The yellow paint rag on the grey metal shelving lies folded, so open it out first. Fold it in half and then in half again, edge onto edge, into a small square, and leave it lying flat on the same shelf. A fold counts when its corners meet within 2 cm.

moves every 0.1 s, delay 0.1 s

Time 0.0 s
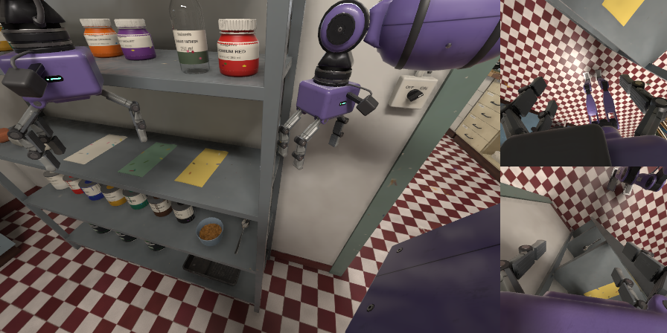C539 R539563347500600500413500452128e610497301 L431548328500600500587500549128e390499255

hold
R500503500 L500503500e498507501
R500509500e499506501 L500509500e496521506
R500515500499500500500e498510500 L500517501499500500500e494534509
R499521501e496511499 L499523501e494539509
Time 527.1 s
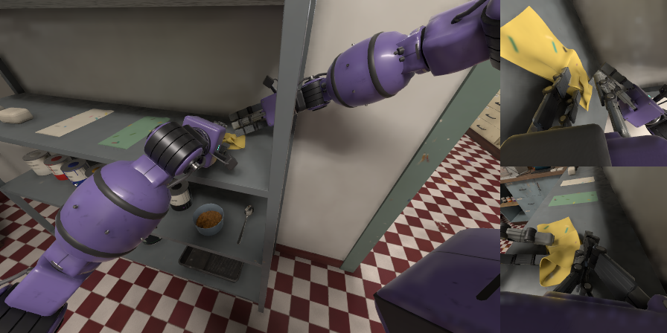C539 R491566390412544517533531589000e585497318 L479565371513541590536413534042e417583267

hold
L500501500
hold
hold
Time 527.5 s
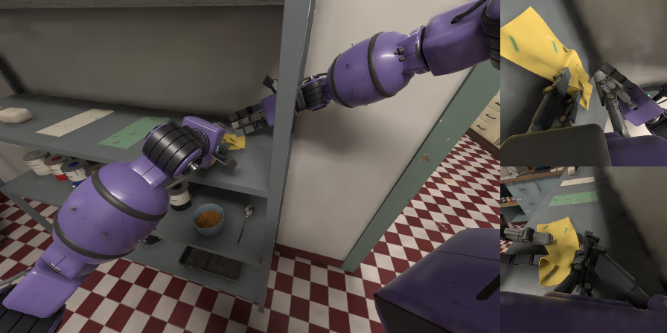C539 R491566390412544517533531589000e585497318 L478565371513541590536413534042e417583267

hold
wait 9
R499495499
R498489497500501500500 L500502501
R495487492500504500500
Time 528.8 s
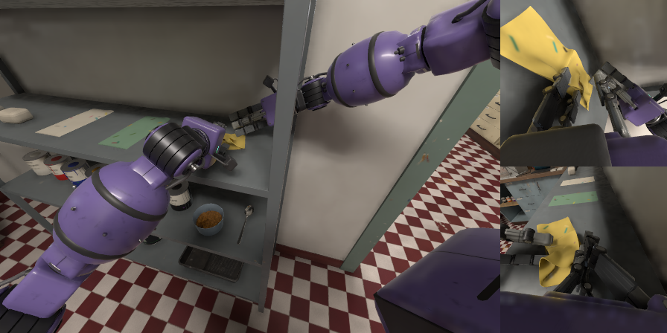C539 R491564390412544518533531589000e586496317 L478565370513541590536413534042e417583266

R493490488500506500500
R492495488500506500500
R493501489500506500500
R496507492
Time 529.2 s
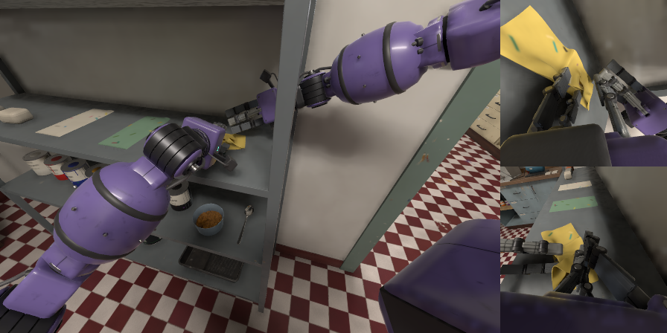C539 R488561385414544525541531586000e591495314 L478566371513541590536413534042e417584267

R499511496
R500510499
R500506500
R500503500
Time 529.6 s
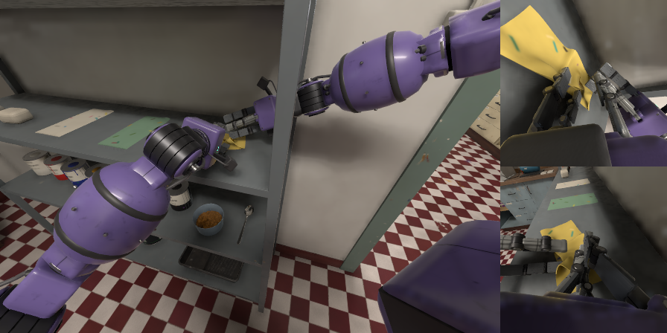C539 R487565383414544527542531585000e592497315 L478566371513541590536413534042e417584266

R500502500
L500500500
hold
R501501502
R502501503
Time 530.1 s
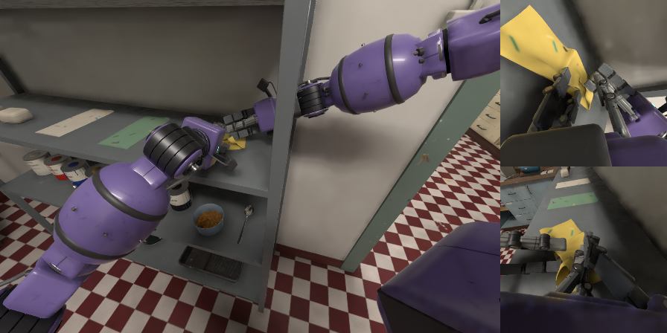C539 R487565383414544526542531585000e592497315 L478565371513541590536413534042e417584266

R503501504
R503501505
R503501506
R504501506
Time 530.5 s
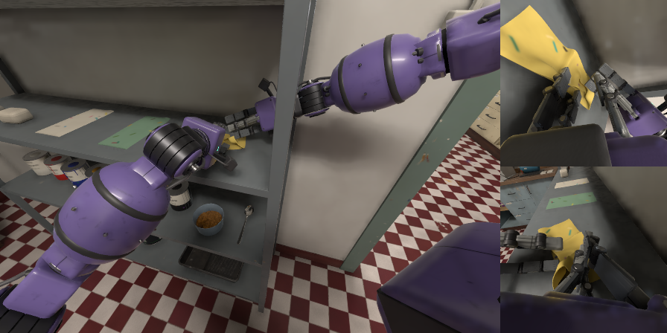C539 R488565385414544526542531585000e591497315 L478565371513541590536413534042e417584266

R504501507
R504500506
R504500506
R503500506
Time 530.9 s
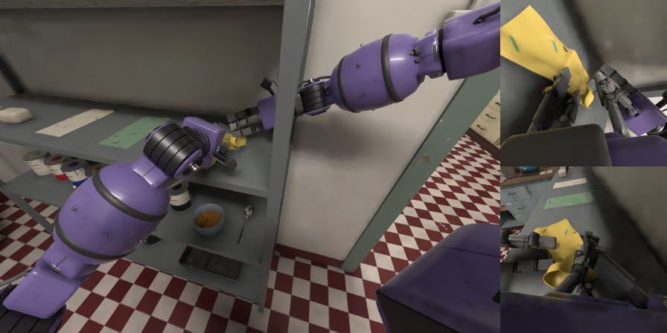C539 R490565388414544526542531585000e591497316 L478565371513541590536413534042e417584266

R503500505
R503500505
R503501505
R502501504
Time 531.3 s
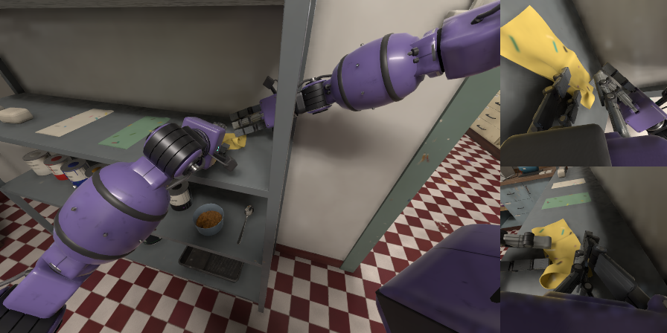C539 R491565390414544526542531585000e590498316 L478565371513541590536413534042e417584266

hold
hold
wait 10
L500500500
L500494499e502500502
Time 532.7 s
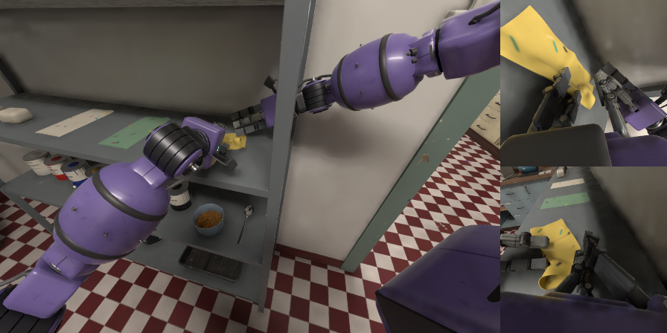C539 R492565391414544526542531585000e590498316 L478565371513541590536413534042e417584266

R500501500 L501488499499500500491
L504486502497501500500
L507488506495502501482
L509491510494502501500
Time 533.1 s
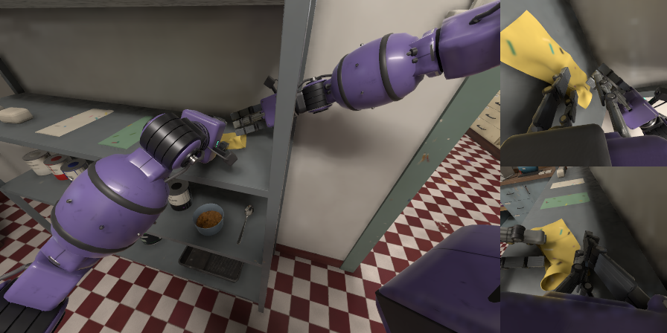C539 R492565391414544526542531585000e590498316 L479561371514544589537415536044e418579271

L509494512494502501500
L509499513496501501500
L508504512
L506509509
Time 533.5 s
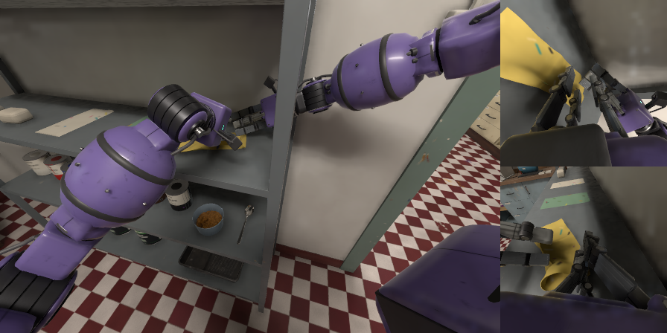C539 R492565391414544527542531585000e590498316 L484559376515550585539418542026e422574276

L503513505
L501514502
L500513500
L500510500
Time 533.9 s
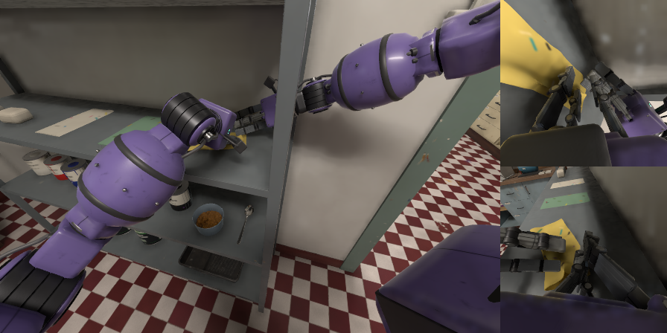C539 R492565391414544526542531585000e590498316 L485564378515550585539418542026e423576275

L500507500
L500506500
L500505500
L500503499
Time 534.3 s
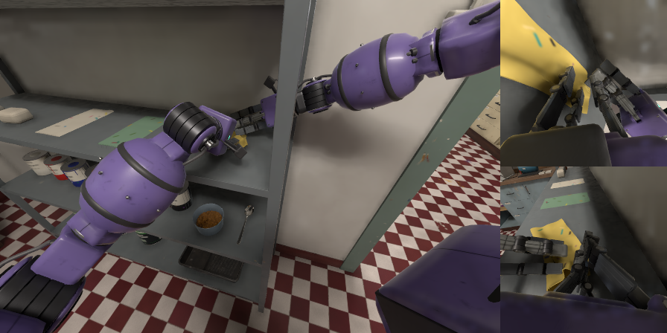C539 R492565391414544526542531585000e590498316 L485567378515550585539418541024e423578274

L500501498
L500500496
L500500495
L500501495
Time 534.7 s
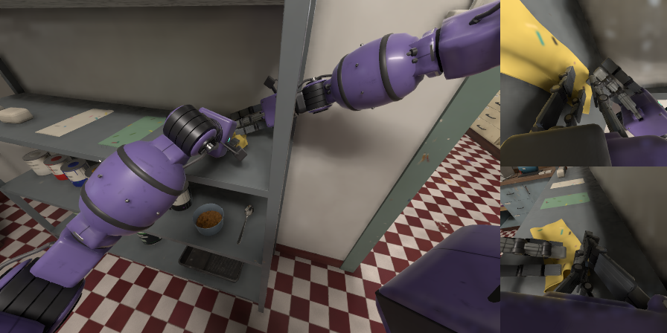C539 R492565391414544526542531585000e590498316 L485567376515550585539418541024e422578273

L500501494e500504497
L499500494e500504497
L499500494
L500501494
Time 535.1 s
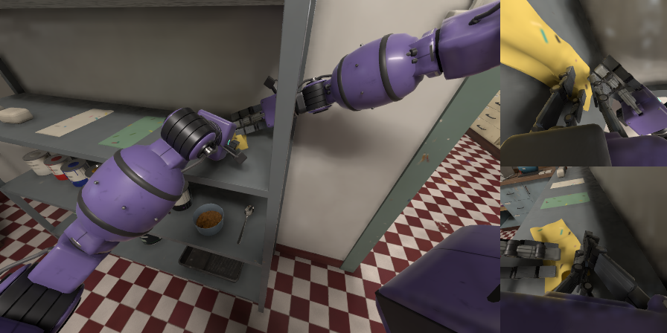C539 R492566391414544526542531585000e590498316 L485567374515550585539418541024e422580272

L500501494
L500500494
L500500495
hold
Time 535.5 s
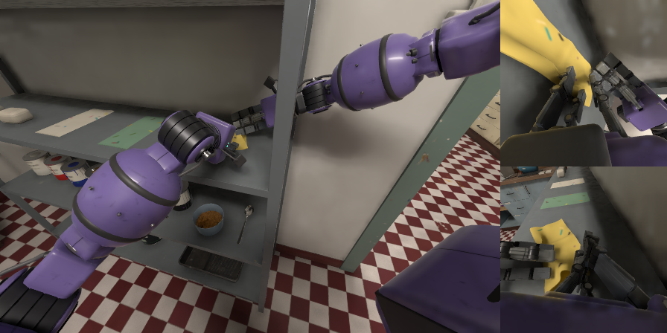C539 R492566391414544526542531585000e590498316 L485567371515550585539418541024e421580271

hold
hold
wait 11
L500497501
L500494503
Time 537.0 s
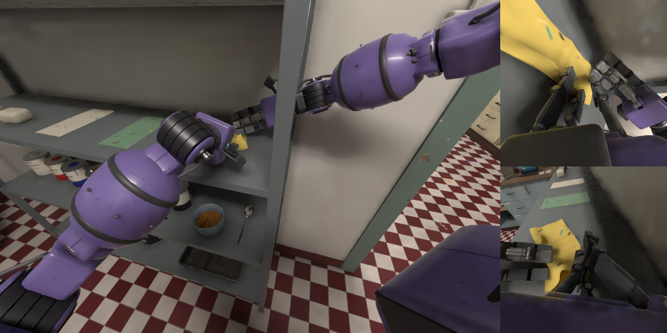C539 R492566391414544526542531585000e590498316 L485567371515550585539418541024e421580272

L500491507
L500491510
L500494512
L500497513
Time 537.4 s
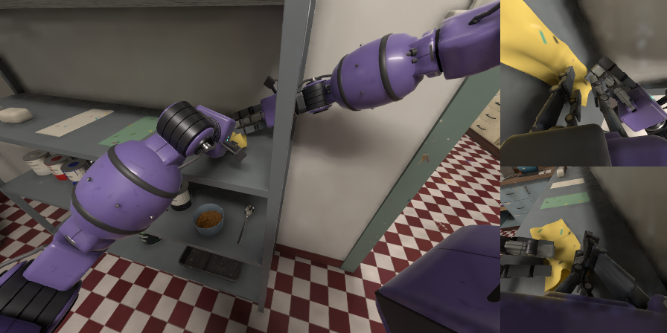C539 R492566391414544526542531585000e590498316 L485564374515550585539418542026e422577274

L501501510
L501505506
L500507503
L500507501
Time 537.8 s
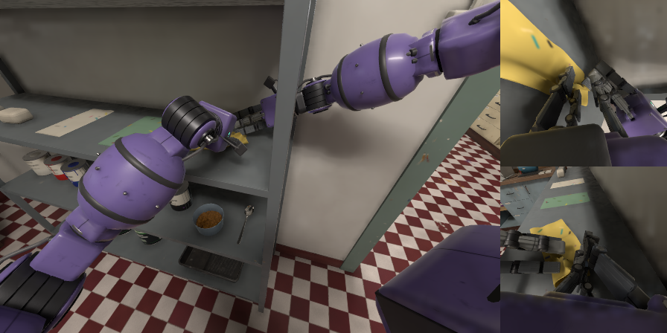C539 R492566391414544526542531585000e590498316 L485565378515550585539418542026e423576275

L500508500
L500508500
R500501501 L500506500
L500505501
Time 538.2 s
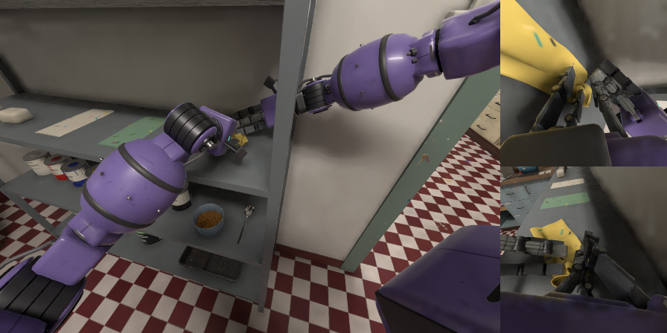C539 R492566391414544526542531585000e590498316 L485568378515550585539418541024e423578274

L500503501
hold
hold
hold
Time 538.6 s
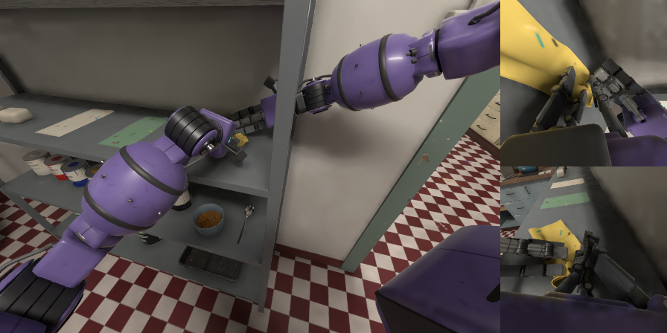C539 R492566391414544526542531585000e590498316 L485568378515550585539418541023e423578274

hold
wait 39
L500502500
L500502499
L500501498
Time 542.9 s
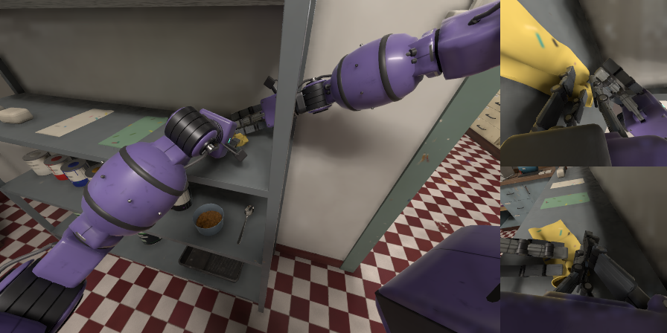C539 R492566391414544526542531585000e590498316 L485569378515550585539418541023e423579274

L500500497
L500501496
L499501495
L499501494
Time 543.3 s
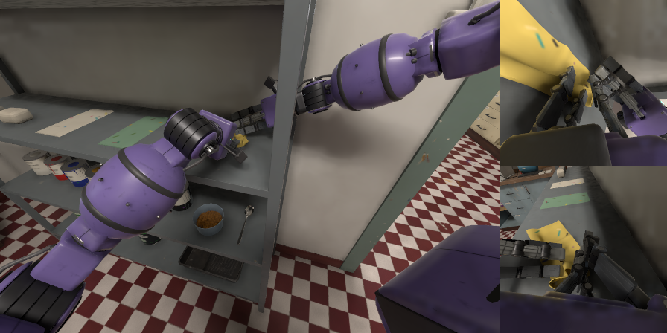C539 R492566391414544526542531585000e590498316 L485568376515550585539418541023e422579273

L500501494
L500501494
L500501494e500504498
L500500494e500504498
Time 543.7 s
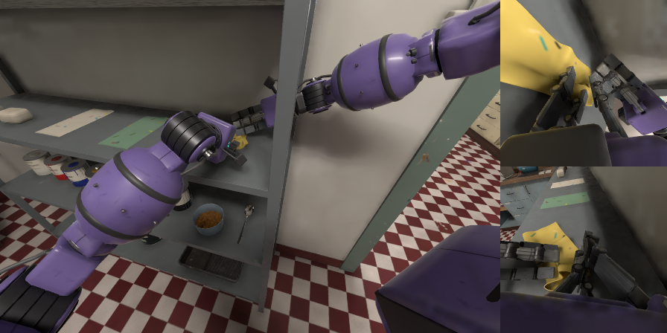C539 R492566391414544526542531585000e590498316 L485568373515550585539418541023e421580272

L500500495e499503498
L500500495
L500501495
L500501495
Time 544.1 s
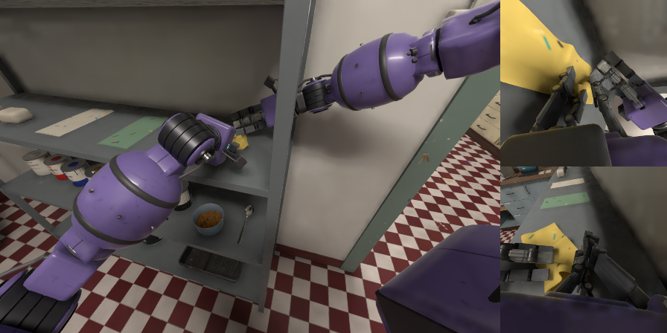C539 R492565391414544526542531585000e590498316 L485568371515550585539418541023e421581271

L500501496
L500500497
L500500498
hold
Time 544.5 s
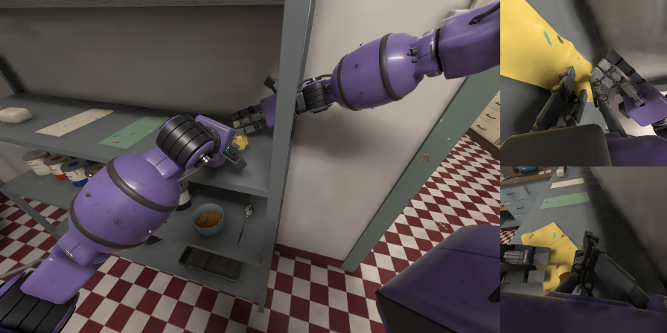C539 R492565391414544526542531585000e590498316 L485568369515550585539418541023e420581270

L500501500
hold
hold
hold
hold
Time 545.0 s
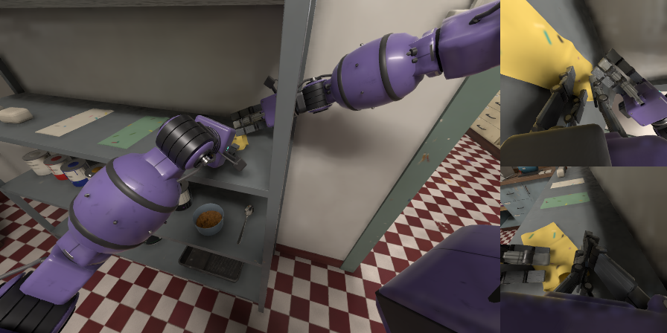C539 R492565391414544526542531585000e590498316 L485568369515550585539418541023e420581270

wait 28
L501493501500501500500
L502486502499502500500
L503484505499507500500
L504486508499511500500
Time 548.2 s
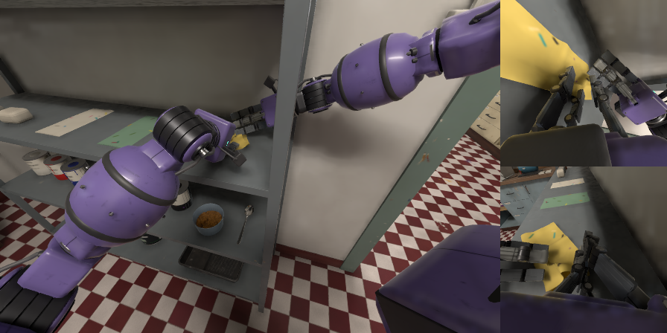C539 R492565391414544526542531585000e590498316 L486564370519551584541418540025e419578272

L504488510499513500500
L506489512499513500500
L507492514500509500500
L507496515
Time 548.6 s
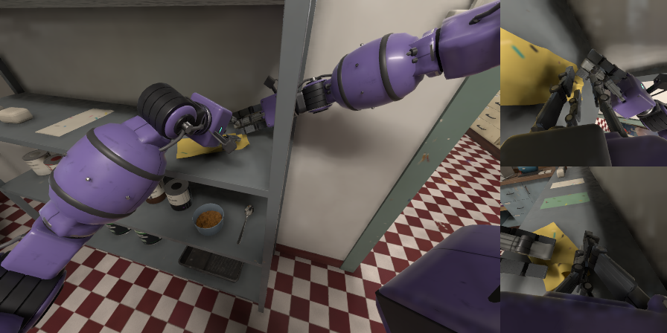C539 R492565391414544526542531585000e590498316 L488559375533552579548419533026e418572275

L506505511500501500500
L505510507
L502511502
L501509499
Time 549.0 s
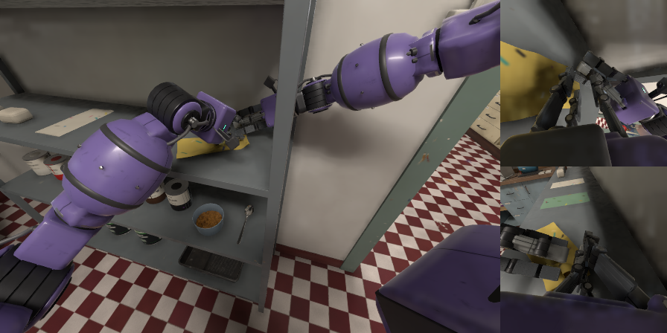C539 R492565391414544526542531585000e590498316 L490562379534552578548419533026e420572276

L500508498e502508497
L500508498
L501508498
L501507498
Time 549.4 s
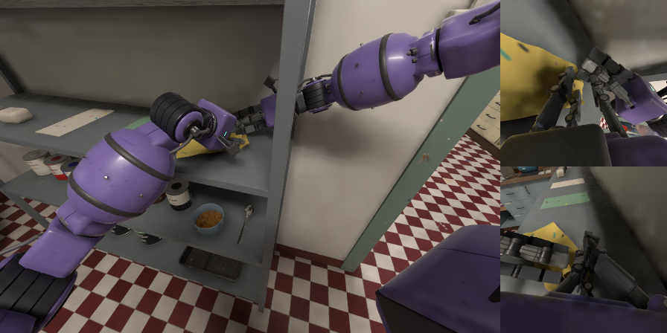C539 R492565391414544526542531585000e590498316 L490565378534552579548419533025e420575275

L501507498
L500507498
L500506497
L501505497
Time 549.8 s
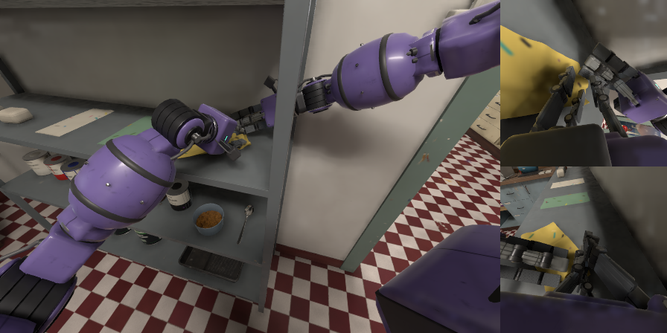C539 R492565391414544526542531585000e590498316 L490568377534552579548419533023e420577273

L501503498
L501501498
L501500497
L501501496
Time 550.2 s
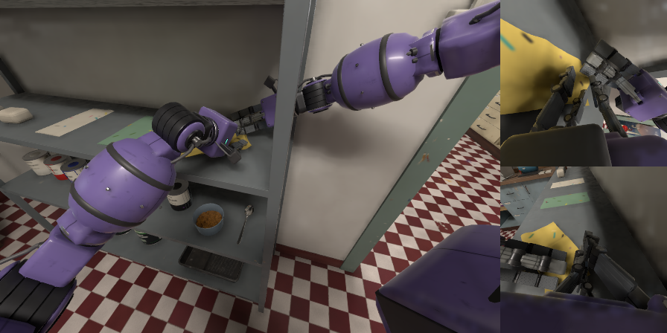C539 R492565391414544526542531585000e590498316 L491568375534552579548419533023e420577273

L501501495
L502500494
L502500493
L502501493
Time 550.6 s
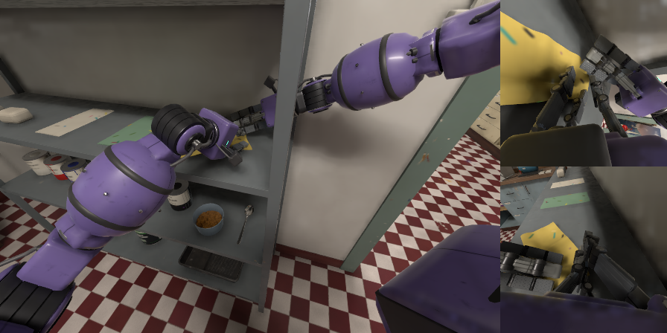C539 R492565391414544526542531585000e590498316 L492568373534552579548418533023e419578272

L501501493
L502501493
L502500494
L502500495
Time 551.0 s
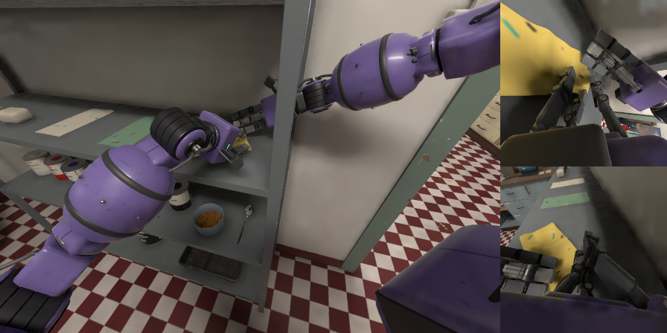C539 R492565391414544526542531585000e590498316 L492568370534552579548419533023e419579271

L501500496
L501501497
hold
hold
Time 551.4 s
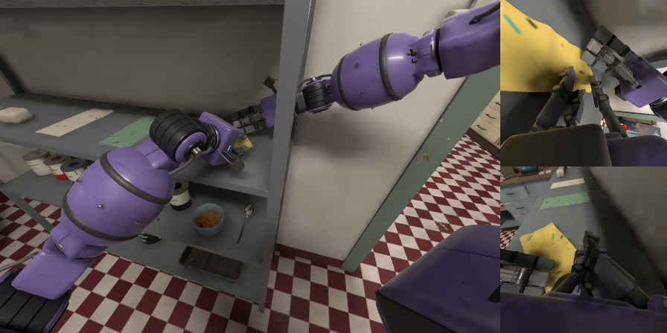C539 R492565391414544526542531585000e590498316 L493568368534552579548419533023e419579271

hold
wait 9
L498496497
L495491493
L491488491
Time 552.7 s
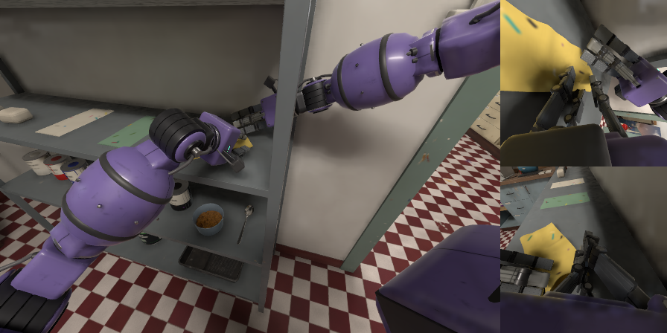C539 R492565391414544526542531585000e590498316 L492567367534552579548419533024e417579270

L489488490
L487488489e491498495
L487489489
L488490490
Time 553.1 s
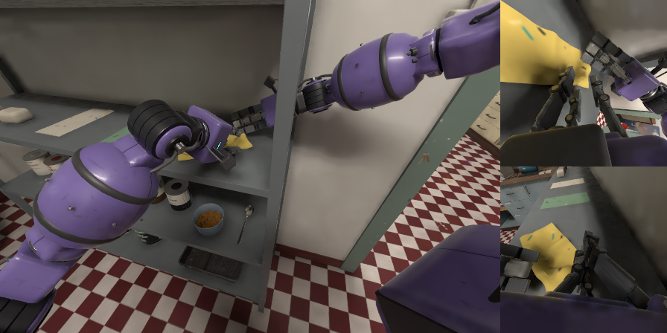C539 R492565391414544526542531585000e590498316 L487562363534552579548419533026e413577268

L490492491
L494495496
L498499499
hold
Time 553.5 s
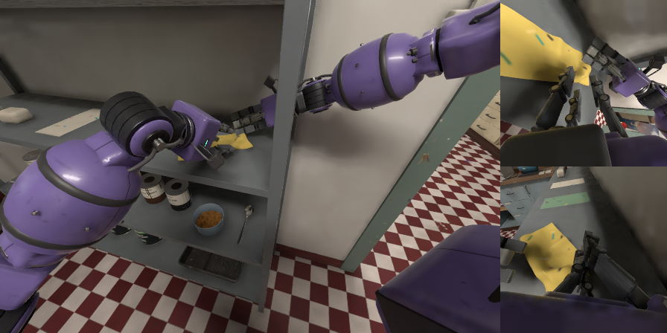C539 R492565391414544526542531585000e590498316 L484559360534552579548419533026e411576267

hold
hold
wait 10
L499500509499502501496
L497501519498504502491
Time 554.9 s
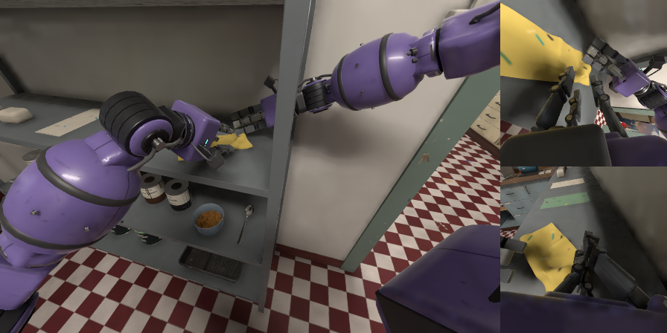C539 R492565391414544526542531585000e590498316 L484559360534552578548419533026e411575268

L495501525498505503500
L495502527497505503488
L496502527498506502500
L496504526499506502500
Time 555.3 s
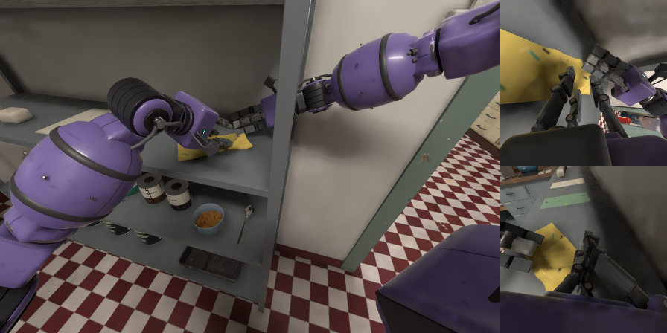C539 R492565391414544526542531585000e590498316 L482560371538557573554422532014e412569272

L497508525499505501500
L499511523500505500500
L500514517
L500515510500502500500e507507501
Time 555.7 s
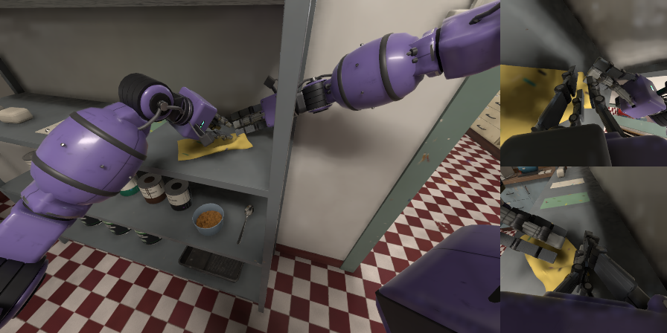C539 R492565391414544527542531585000e590498316 L481564381543558569557423528014e415567275

L501512505
L501508502
L502506500
L505505499500501500500
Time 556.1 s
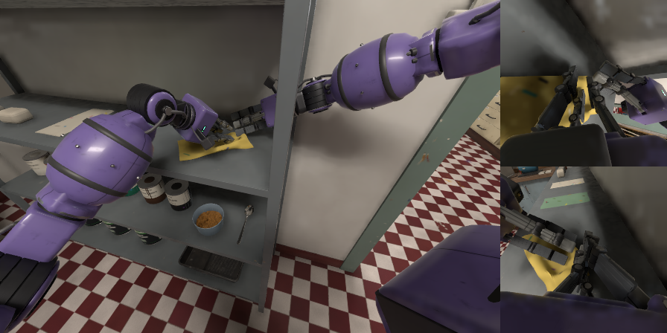C539 R492565391414544526542531585000e590498316 L481568384544558569558423528012e417569275

L507504499500502500500
L508502499500503501500
L510501498500504501500
L511501498500504500500
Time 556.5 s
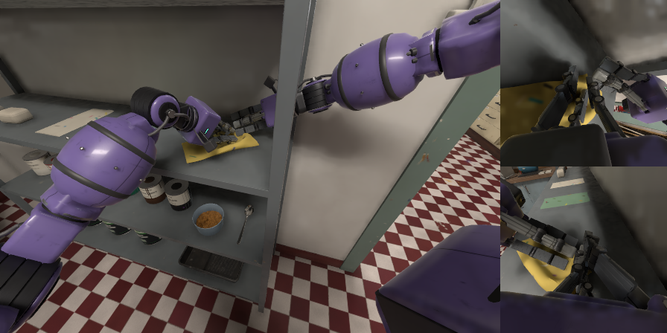C539 R492565391414544526542531585000e590498316 L485568383546558567559423525012e418569276

L511501498500504500500
L510501498500504500500
L510500497500505500500
L509500496500505500500
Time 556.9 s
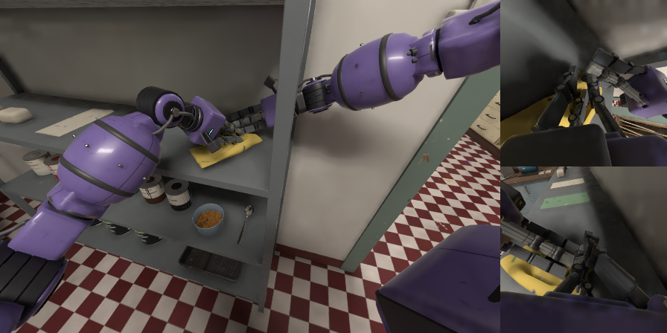C539 R492565391414544526542531585000e590498316 L489569382550558564561423522012e419569277

L509501495500505500500
L508501495500504500500
L507501495500504500500
L507501494500505500500
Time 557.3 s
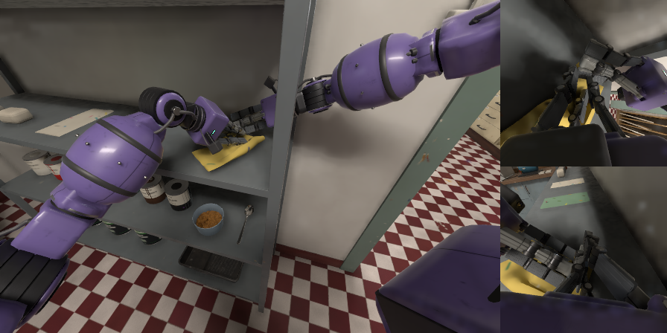C539 R492566391414544526542531585000e590498316 L492568380554558561562423517012e419569277

L506501495500505500500
L506501496
L504501498500502499500
hold
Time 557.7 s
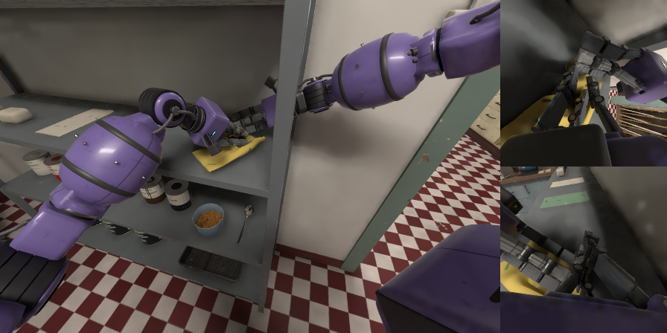C539 R492566391414544526542531585000e590497316 L494569378557558558563424515012e419569277

hold
hold
hold
hold
